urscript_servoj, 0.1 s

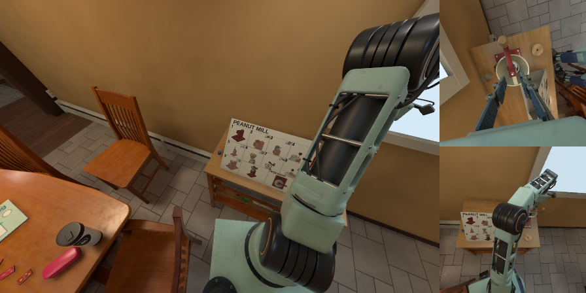R joints 17 40 -40 76 25 73 50, 452 -383 318, -1 0 -100, -95 31 0, 36. Torso joints 414. Base. Head 5 52. Camera -5 142 764, 61 5 -79, 9 -100 0
servoj([0.3044, 0.6907, -0.7042, 1.3341, 0.4392, 1.2747, 0.8655])
rq_move(188)
set_torso([0.414])
set_base([0.000, 0.000, 0.0000])
set_head([0.0882, 0.9069])

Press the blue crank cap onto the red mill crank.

servoj([0.3083, 0.6903, -0.7046, 1.3223, 0.4381, 1.2870, 0.8673])
